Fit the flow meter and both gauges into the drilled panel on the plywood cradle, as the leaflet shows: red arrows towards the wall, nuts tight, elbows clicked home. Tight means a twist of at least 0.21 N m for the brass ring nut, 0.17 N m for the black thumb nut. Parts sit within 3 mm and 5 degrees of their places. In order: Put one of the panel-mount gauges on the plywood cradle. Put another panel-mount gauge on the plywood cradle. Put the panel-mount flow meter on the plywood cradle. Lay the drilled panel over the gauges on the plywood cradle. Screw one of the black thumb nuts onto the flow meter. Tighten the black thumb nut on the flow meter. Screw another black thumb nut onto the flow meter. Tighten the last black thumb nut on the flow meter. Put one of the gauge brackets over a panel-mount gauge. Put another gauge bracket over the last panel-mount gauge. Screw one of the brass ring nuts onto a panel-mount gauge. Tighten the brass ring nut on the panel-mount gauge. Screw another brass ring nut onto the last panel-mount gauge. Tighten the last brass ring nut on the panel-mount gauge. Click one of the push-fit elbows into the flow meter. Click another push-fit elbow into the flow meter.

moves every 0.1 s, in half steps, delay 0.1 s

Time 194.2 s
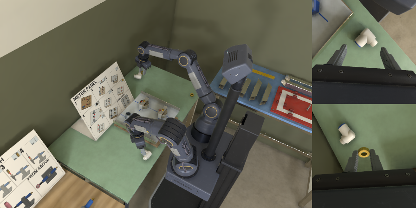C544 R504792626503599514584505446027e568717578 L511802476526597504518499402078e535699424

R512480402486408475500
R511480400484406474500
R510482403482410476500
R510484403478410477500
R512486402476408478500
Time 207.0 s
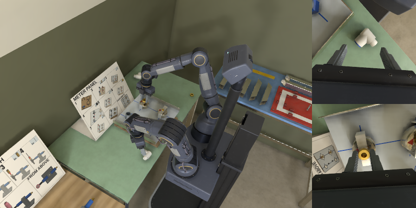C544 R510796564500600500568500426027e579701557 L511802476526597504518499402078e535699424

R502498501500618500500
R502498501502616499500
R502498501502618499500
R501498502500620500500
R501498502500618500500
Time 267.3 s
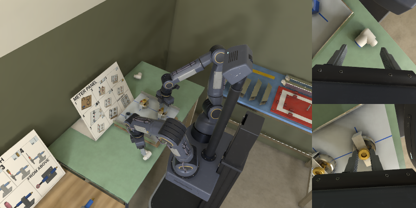C544 R539796547500600499549500413026e604694557 L511802476526597504518499402078e535699424

R502500499500614500500
R502500499500616500500
R502500499500614500500
R502500499500616500500
R502498499500614500500
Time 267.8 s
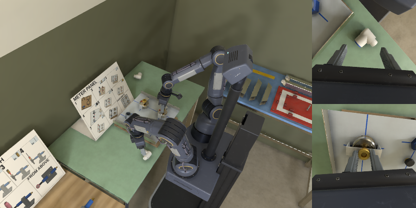C544 R539796547500600500450500414026e603693553 L511802476526597504518499402078e534699424

R502498499500616500500
R502498499500614500500
R502498499500608500500
R502498499500594500500e497496478
R502498499500574500500
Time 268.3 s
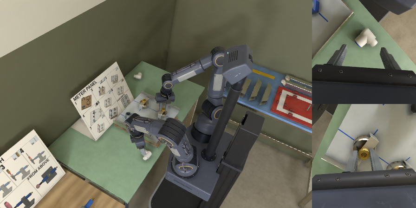C544 R539796547500600500400500495026e603692549 L511802476526597504518499402078e535699424

R502498499500564500500
R502498499500562500500
R502498499500562500500
R502498499502558499500
R502498499502536499500
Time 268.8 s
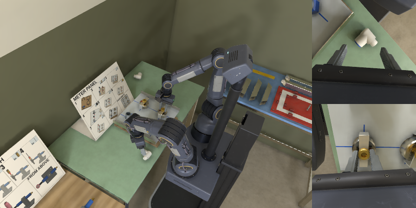C544 R539796547500600500413500549026e603692545 L511802476526597504518499402078e535699424

hold
hold
R502498499499514502500
R502498499501526502500
R502498499500532500500
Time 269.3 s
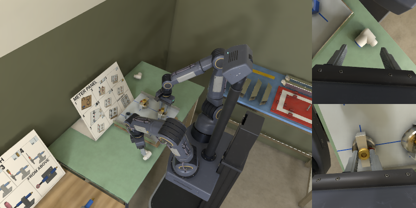C544 R539796547500600500421499561026e603692544 L511802476526597504518499402078e535699424

R502498499500530500500
R502498499500520500500
R502498499500510500500
hold
hold
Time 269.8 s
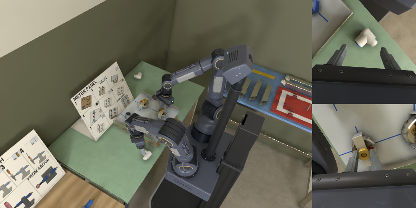C544 R539796547500600500430500571026e602691543 L511802476526597504518499402078e535699424

R502498499500502500516
hold
hold
hold
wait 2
R502496501 L502498501499496502500
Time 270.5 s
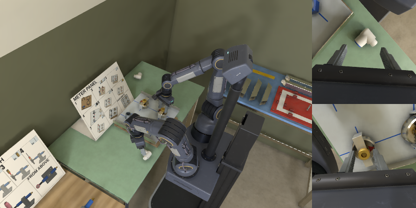C544 R539796547500600500430500572042e602691543 L511802476526596504518499402078e534699424

R502476501 L507498504492484509500
R501456504501502502500 L514500506482468516500
R494454529501508510500 L521500508474450525500
R487462559501516518500 L524498511473436534500
R477474589501524525500 L525498513474432539500
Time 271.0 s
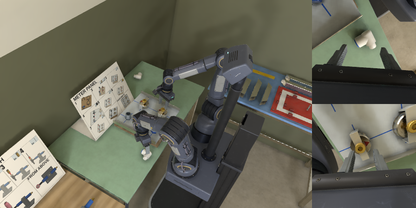C544 R537787553493600501435495576042e610691548 L514802478508599493552490415078e538697426

R472484607502528529536 L522498512479434540500e497496526
R469494618501530531500 L517498509485446534500
R469502623500530534500 L514498506491460526500
R465510626499530536500 L509498503496476514500
R467514623497530537500 L504498501499490504500
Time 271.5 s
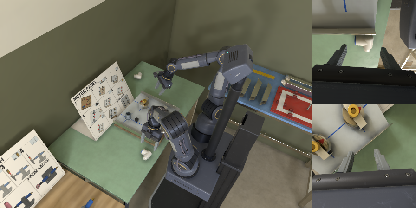C544 R529787584466594506461481590061e612693554 L518802480487597480584500446078e536697431

R466518621494530535500
R467520619492528536500
R470524614492526534500 L502500499
R475524608492524534500
R472528607490524535500
